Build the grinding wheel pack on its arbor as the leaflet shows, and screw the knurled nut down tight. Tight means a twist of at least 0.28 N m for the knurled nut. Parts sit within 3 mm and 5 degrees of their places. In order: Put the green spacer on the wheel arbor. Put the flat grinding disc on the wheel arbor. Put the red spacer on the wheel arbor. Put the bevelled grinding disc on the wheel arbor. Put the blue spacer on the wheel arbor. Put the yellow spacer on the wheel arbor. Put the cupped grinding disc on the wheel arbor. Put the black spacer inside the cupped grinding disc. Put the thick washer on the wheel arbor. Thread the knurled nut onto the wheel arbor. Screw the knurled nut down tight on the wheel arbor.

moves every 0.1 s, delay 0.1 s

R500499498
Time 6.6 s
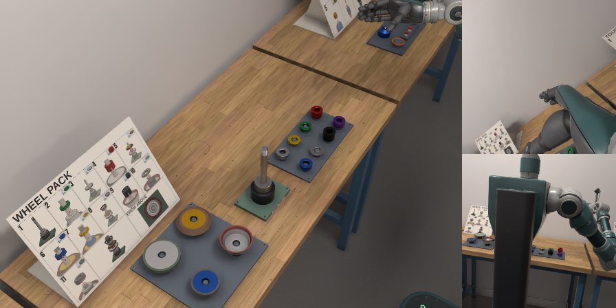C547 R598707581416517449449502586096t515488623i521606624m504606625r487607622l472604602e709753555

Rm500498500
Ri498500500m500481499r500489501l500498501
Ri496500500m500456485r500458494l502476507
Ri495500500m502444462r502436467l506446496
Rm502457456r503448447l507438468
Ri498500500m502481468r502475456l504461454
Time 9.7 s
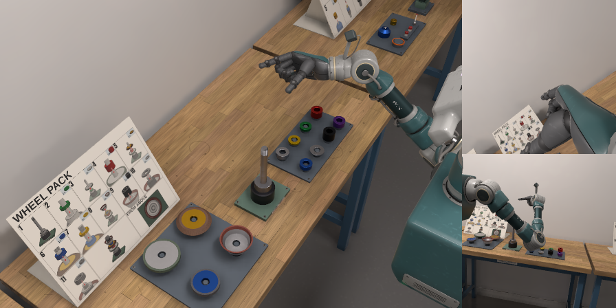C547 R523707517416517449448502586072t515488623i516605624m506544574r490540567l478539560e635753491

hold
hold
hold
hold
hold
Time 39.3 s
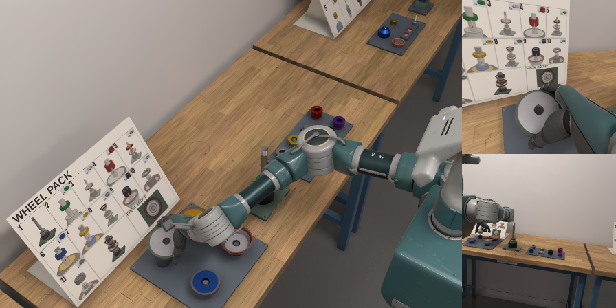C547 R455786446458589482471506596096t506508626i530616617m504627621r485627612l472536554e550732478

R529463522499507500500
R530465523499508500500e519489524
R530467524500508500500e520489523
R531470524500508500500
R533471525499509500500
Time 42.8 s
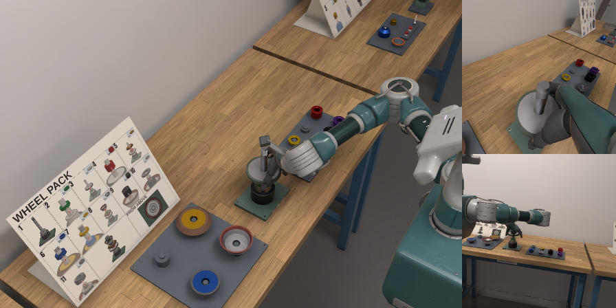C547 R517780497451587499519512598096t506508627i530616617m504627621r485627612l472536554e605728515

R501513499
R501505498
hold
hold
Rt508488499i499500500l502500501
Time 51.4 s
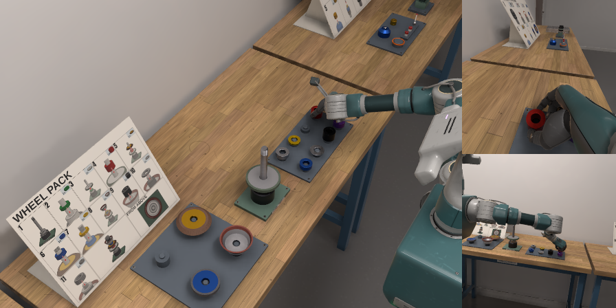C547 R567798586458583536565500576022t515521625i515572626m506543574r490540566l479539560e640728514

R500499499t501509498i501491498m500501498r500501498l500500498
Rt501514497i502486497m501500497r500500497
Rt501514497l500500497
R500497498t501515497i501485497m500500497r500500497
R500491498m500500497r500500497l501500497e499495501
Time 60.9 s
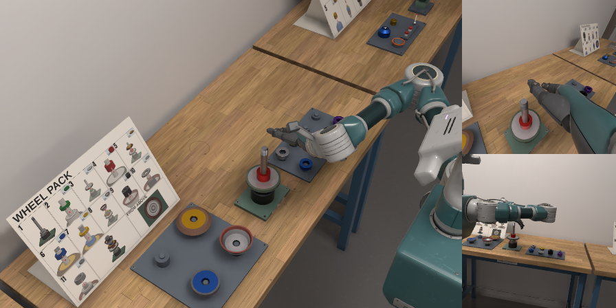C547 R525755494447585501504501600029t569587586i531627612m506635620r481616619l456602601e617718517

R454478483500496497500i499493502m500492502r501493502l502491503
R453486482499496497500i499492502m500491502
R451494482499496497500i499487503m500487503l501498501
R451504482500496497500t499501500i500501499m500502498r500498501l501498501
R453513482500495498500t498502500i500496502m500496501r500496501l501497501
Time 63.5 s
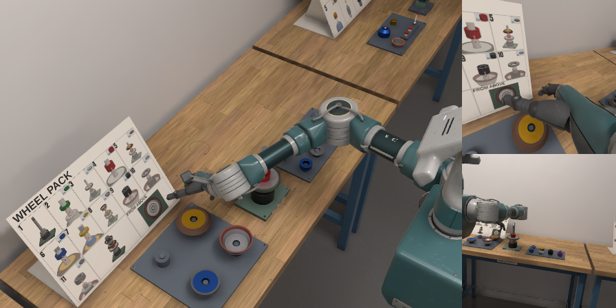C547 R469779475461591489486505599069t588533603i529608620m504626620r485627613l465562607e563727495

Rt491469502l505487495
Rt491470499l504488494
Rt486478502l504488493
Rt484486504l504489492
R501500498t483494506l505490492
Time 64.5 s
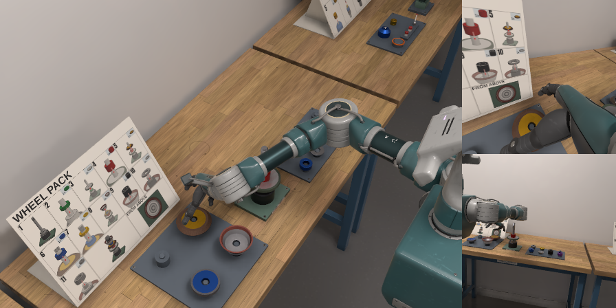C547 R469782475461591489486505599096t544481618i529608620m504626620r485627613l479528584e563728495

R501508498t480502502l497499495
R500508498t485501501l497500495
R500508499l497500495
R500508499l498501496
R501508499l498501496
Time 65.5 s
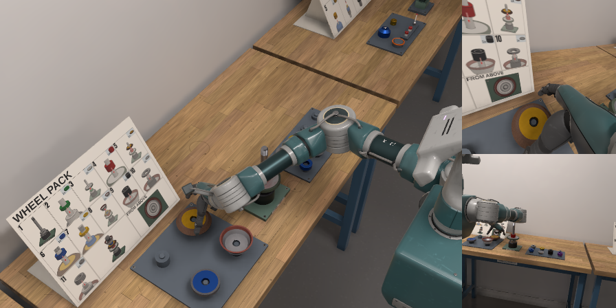C547 R469791475461591489486505599096t515483621i529608620m504626620r485627613l476527567e563732494

Rl499502496
Rl499502496
Rl499503496
R500503499l498501498
R500509499l498501498
R500514499l498501498
R500517499
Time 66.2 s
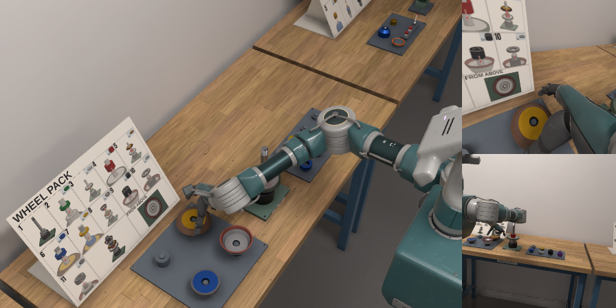C547 R469793475461591490486505599096t515482621i529608620m504626620r485627613l474531559e563733493

R500518499l498502499
R500516498l498502499
R501512496l498502499
R502505494l498502499
R502501494l498502499
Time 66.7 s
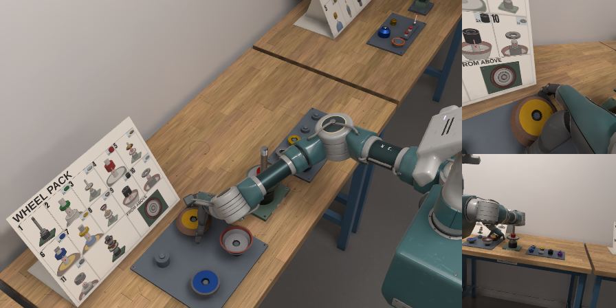C547 R469801474461591489486505599096t515482621i529608620m504626620r485627613l473534556e563738492

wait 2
Rl499500500
hold
Rt499511503
Rt497513503
Rt496523505
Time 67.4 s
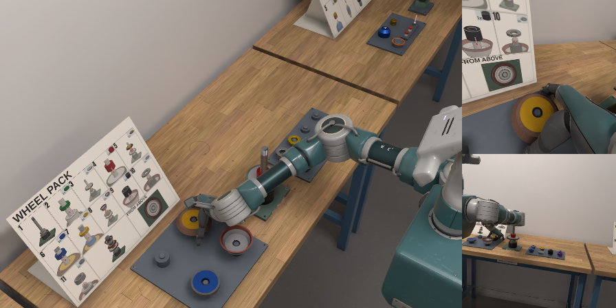C547 R469802473461591490486505599096t515487623i529608620m504626620r485627613l472536555e562738491

Rt497519503
Rt499518503
Rt499518502
Rt498519501
R500500500t498519501
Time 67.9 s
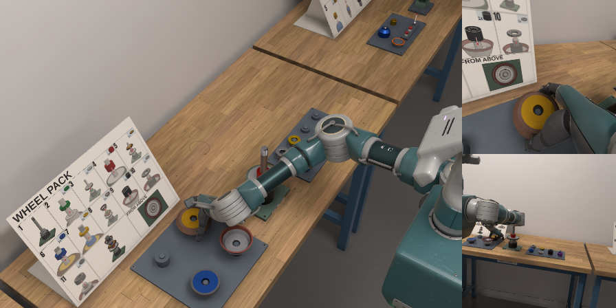C547 R469802473461591489486506599096t511504626i529612619m504626620r485627613l472536554e562738491

Rt500519501
Ri499493502
Rt502517501
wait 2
R501501500
R501501498
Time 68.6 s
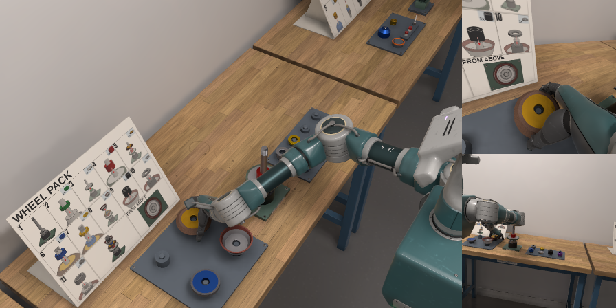C547 R469801472461591489486506599096t509506627i530614617m504626620r485627613l472536554e562738491

R501501496
R501499495
R501493495
R501484497
R502471499500502500500l502500500
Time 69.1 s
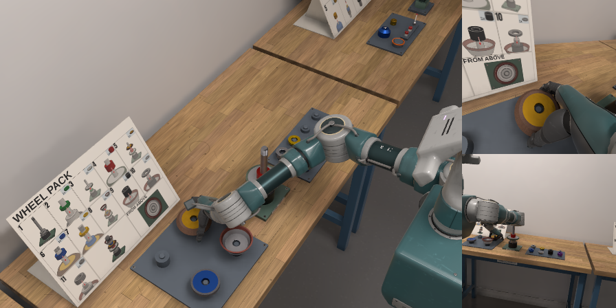C547 R469801471461592489486506599096t508509627i530617616m504626620r485627613l472536554e562738491

R505461501500503500500t503514501
R510455504500504501500
R514453506499505501500l502501500
R518455508499506500500t504514501
R521456510499506500500t505514501
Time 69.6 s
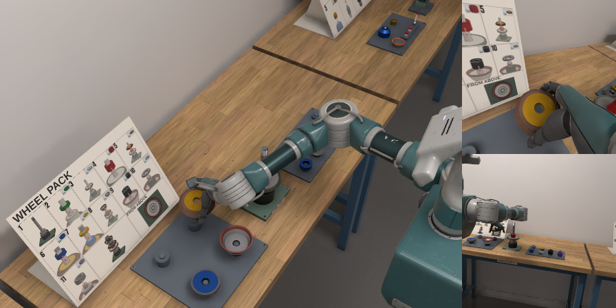C547 R473780473459591491492506599096t508509627i530617616m504626620r485627613l475536554e564727496

R525458512499506501500
R528461514499507501500
R531464516499507500500
R533467516499507500500
R535472518499507501500
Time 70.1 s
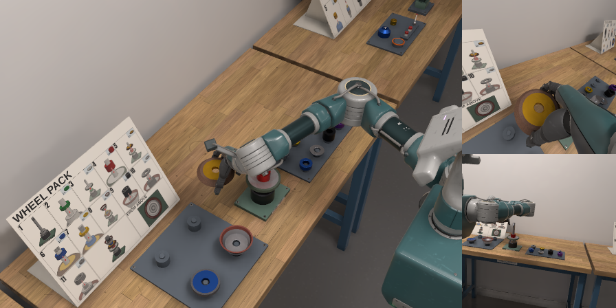C547 R487758481457590494504509600096t511509627i530617616m504626620r485628613l476537554e575717504

R538476519499506501500
R541482521499506500500e538484516
R541490521499506500500e541486515
R537500519499504500500
R531508515500503500500
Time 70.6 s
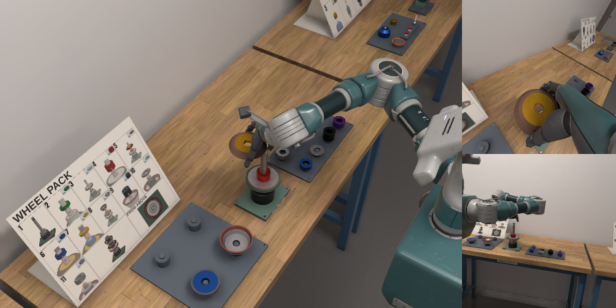C547 R508747492455589498516511598096t511509627i530617616m504626620r485628613l476537554e594710513

R519513509500502500500
R507514503
R501509499500501499500
hold
hold
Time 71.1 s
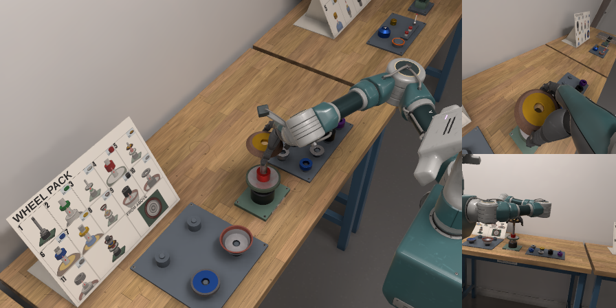C547 R517753497455589498519512597096t511509627i530617616m504626620r485628613l476537554e603713515

hold
hold
hold
R501504499
R501509499
R501511499
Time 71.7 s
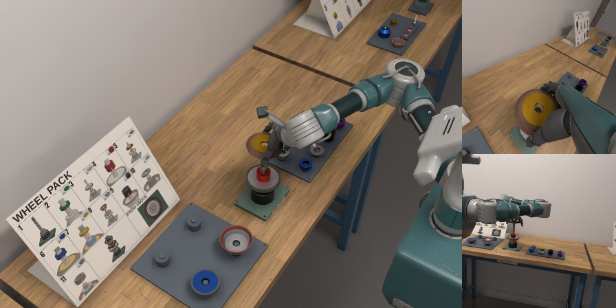C547 R517755497455589498520512597096t511509627i530617616m504626620r485628613l476537554e603713515

R501510498
R501513498
R500518499
R500525498
R501532498
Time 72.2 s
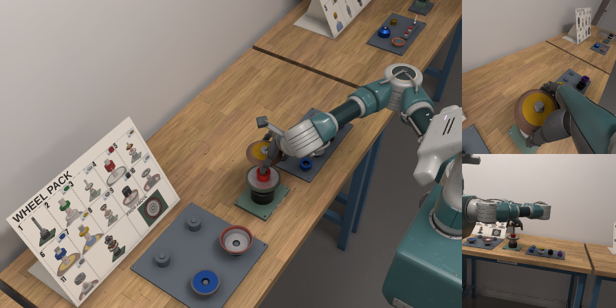C547 R517763497455589499520512597096t511509627i530617616m504626620r485628613l476537554e603717516

R501533499
R501529499
R501521498
R501514498
hold
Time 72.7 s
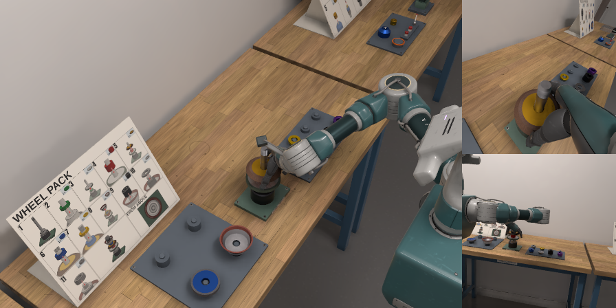C547 R517779497455589498520512597096t511509627i531617616m504626620r485628613l476537554e603724515

hold
R501499499
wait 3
Rt508488498i500500501l502500500
Rt508480496i500500501
R500499498t507478495i500500499
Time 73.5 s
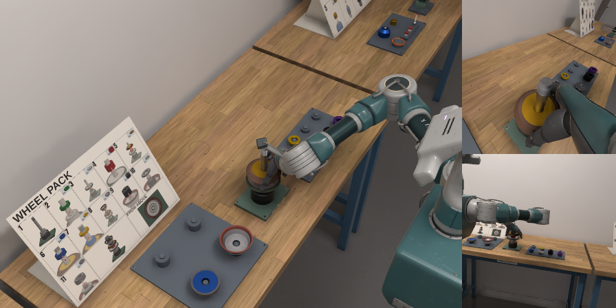C547 R518780497455589499520511597096t513508627i531617616m504626620r485628613l476537554e603725515

Rt503490498i500500499l502501500
Rt498503501
Rt496505501
Rt497508502
Rt498505501
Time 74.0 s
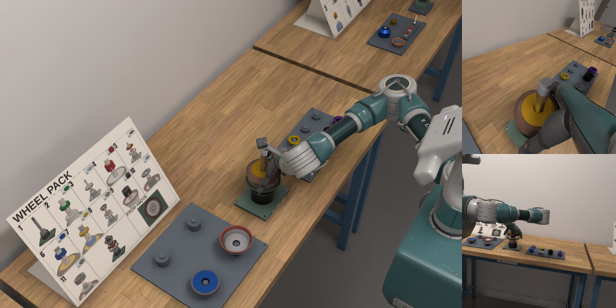C547 R518780497455589499520511597096t518494625i531618615m504626620r485628613l479538554e603725515

Rt500504501
hold
hold
R505498501
R512495503
R520490501t500497499
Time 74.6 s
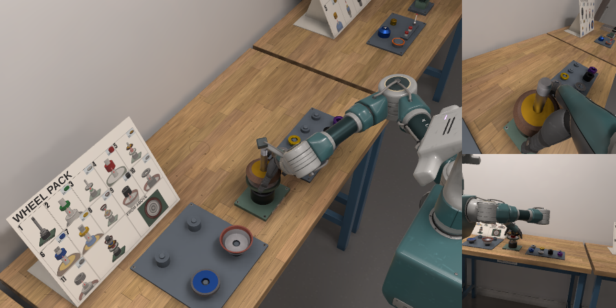C547 R518779497455589499520511597096t517499626i531618615m504626620r485628613l479538554e604725515

R526486499t499490497
R528484497t499487496
R528485497t499489497
R522489497t500493498
R515492498t500496499
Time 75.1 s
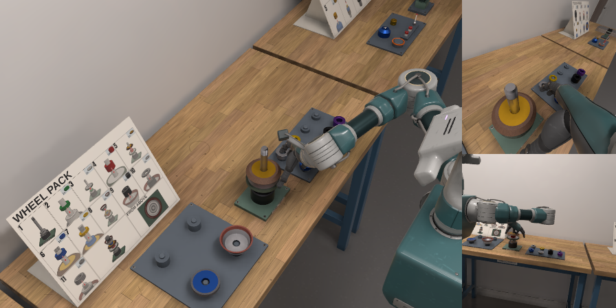C547 R532773497455589499520511597096t515487623i531618615m504626620r485628613l479538554e617722517

R507496498t500496499
hold
hold
hold
Ri498498502m499492503r500498501
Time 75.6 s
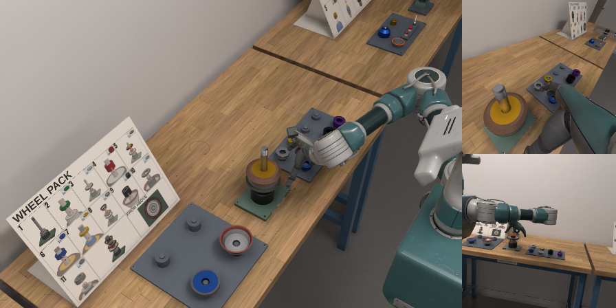C547 R536771497455589499520511597096t515482621i531618615m504626620r485628613l479538554e620721517

Rt500502501i492495505m499459504r501476508
Rt500505502i489491507m501427481r503434500l500500502
Rt500506502i490490506m502430460r504420470l500501504
Ri492492504m502459452r504441448
Rr502475457l500501503
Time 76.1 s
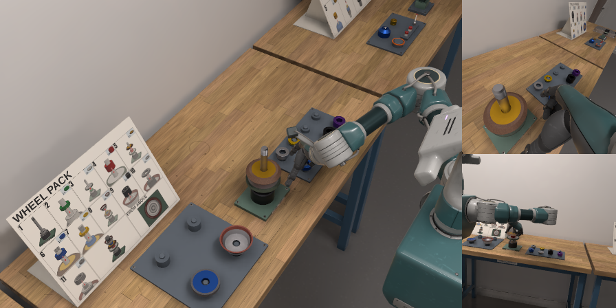C547 R536771497455589499520511597077t515487623i519609623m505549596r488551601l479538557e620721517

Rm501499489
Rm500500496r500499496
R501499499t499508502i499497501r500501495
R504502505501502501500t499514502i499492502r500501496
R507506512502505501500t500516501i500489501
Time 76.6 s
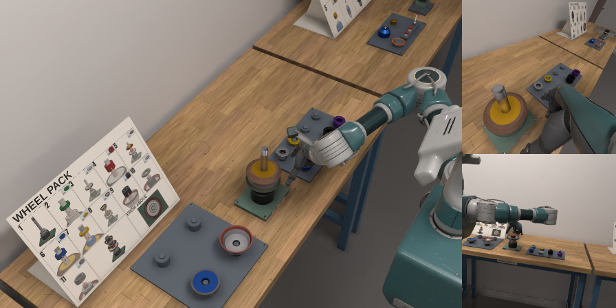C547 R536771498455589499520511597068t515491624i515605624m506544574r490540568l479539559e621721517

R512510520503509501500t500512500i500488501e512501499
R515512525504513501500t500509500i500489500
R516513526504516502500t500506500i500488500
R515514524505517502500i500499500
R515514525506518502500t500508499i500497500m500499499r500500499
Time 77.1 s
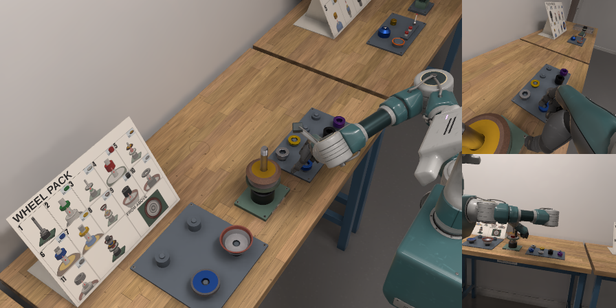C547 R543777511454588514541506591041t515509625i515585625m506544574r490540567l479539559e626723517

R514514524506518502500t500501500i500498500m500499500
R514516525505517502500t500502500
R514517524504515502500i500496500m500500501
R512516518503511501500t500505500i500496500m500501500
R508513511503507501500t500501500i500498500
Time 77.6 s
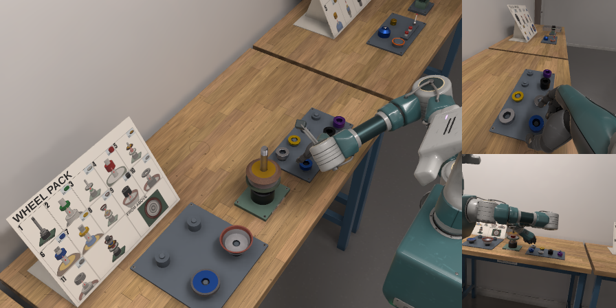C547 R551786526459584536566501575035t515512624i515583626m506543574r490540566l479539559e627727516

R503508504t500503500i500496500
Rt500498500i499500500
Ri500501500
Ri500501500
R500500499
R500505499
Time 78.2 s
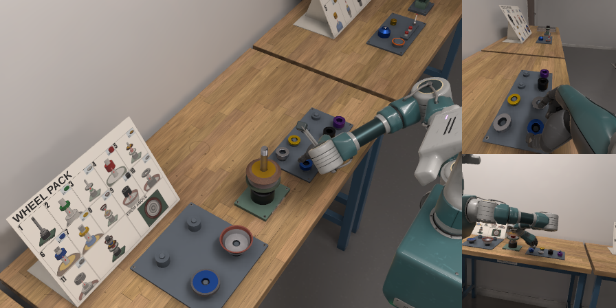C547 R552789528460583539569500572034t515513624i515581626m506544574r490540566l479539559e627729516

R500512499
R500517499
R500519499
R500518498
R500514498
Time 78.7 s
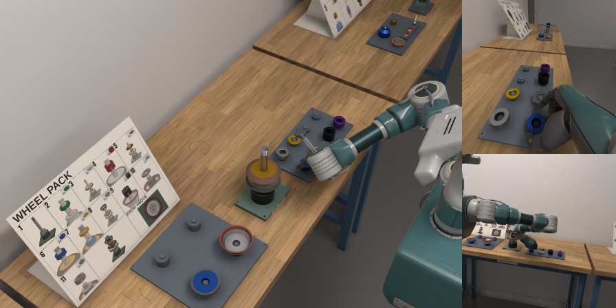C547 R552797528460583539569500572034t515513624i515581626m506544574r490540566l479539559e626732516

R501507498
hold
R500499499
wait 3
Rt500505500i500495500
hold
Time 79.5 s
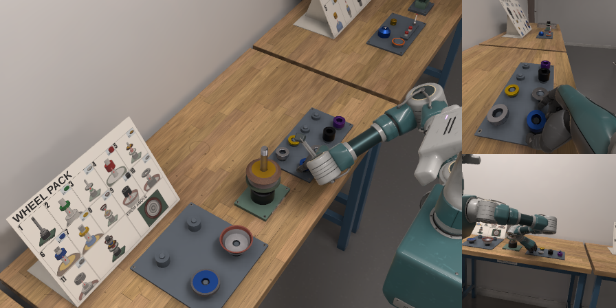C547 R552800528460583539569500572034t515513624i515581626m506544574r490540566l479539559e625733515

Rt500505500i500495500
Rt500504500i500495500
Rt500504500i500494500
Rt500504500i500494500
Rt500504500i500494500
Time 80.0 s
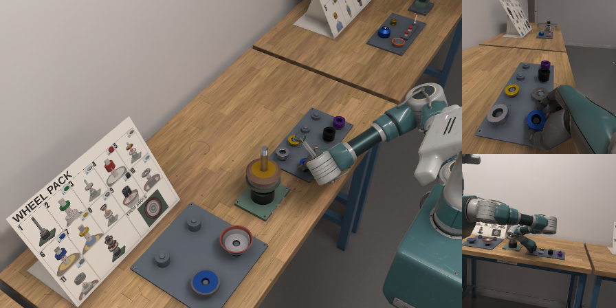C547 R552800528460583539569500572024t515519624i515573626m506544574r490540566l479539559e625733515

Rt500502499i500496499
Rt501508498i501492498m500500499r500500499l500500499
Rt501513497i502487496m500500497r500500497l500500497
R500496498t501515497i502486497l501500497
R500488498m500500497r500500497e501493501
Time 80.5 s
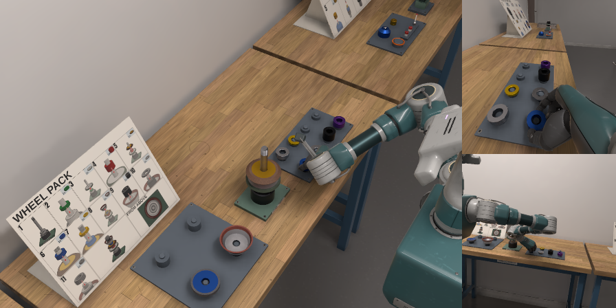C547 R552800528460583539569500572021t515521624i516570625m506544572r490540564l479539557e625733515

R500477498500498500500m500500497r500500497l501501498e507487502
R498466497500495500500m500500497l501501498
R495458495500491500500m500500497r500500497l500500498
R491454492500488500500m500500497r500500497l500500498
R486453488500486500500
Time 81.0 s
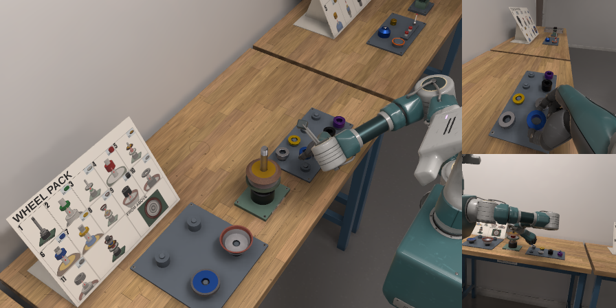C547 R550783527456583534562500579021t515521624i516570625m506544568r490540560l479540554e629727516

R482455485500485500500m500500497r500501497l500501498
R479458483500484500500
R476461481501483500500
R473464478501483500500t502514497m500501498r500501499l500501499
R471466476500484500500
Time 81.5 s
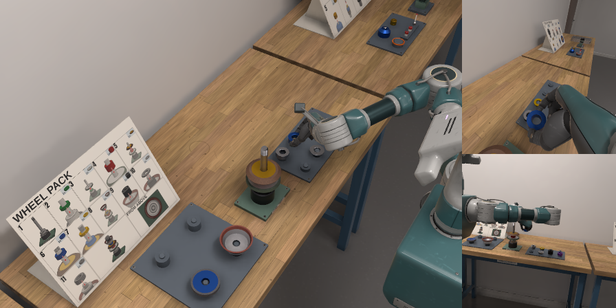C547 R539760518448583520536500593021t515521624i516570625m506544564r490541557l478541552e630719517

R470470475500485500500
R468474474500486500500r499501499e477485500
R469480475500489501500
R474488477500492501500
R482498484500495500500
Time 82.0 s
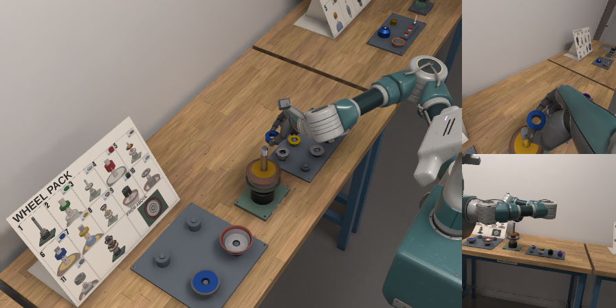C547 R522747504445583507512500599021t515521624i516570625m506545563r490542556l478541551e617712517

R491505491
R498507496500499500500
R500504498
hold
hold
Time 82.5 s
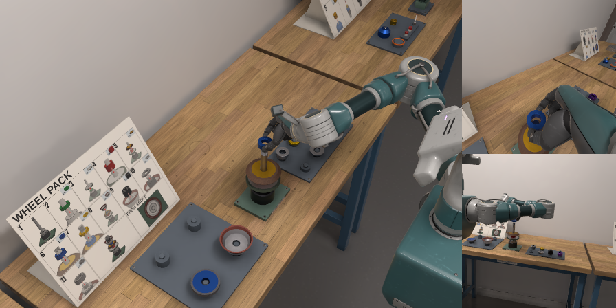C547 R518749502445583505508500600021t515521624i516570625m506545563r489542556l478541551e612713517

R500504498
R499509498
R499510498
R500510499
R501512498
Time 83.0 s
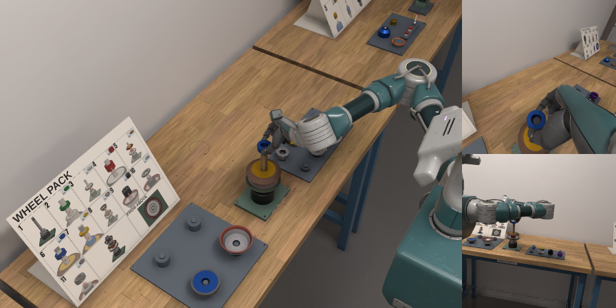C547 R517752501445583505508500600021t515522624i516570626m506545563r489542556l478541551e611714517

R501515498500500501500
R500522498
R500530498
R500530498
R501526498
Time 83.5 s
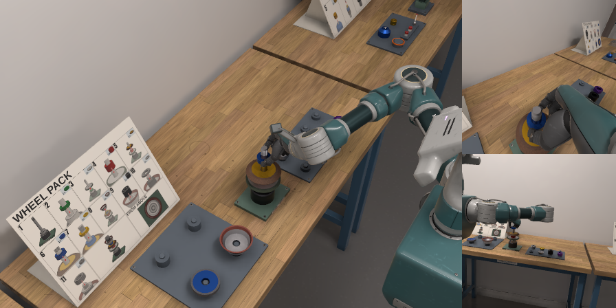C547 R517765501444583504508500600021t515522624i516570626m506545563r489542556l478541551e611719517

R501518498
R500512498
R500506498
hold
hold
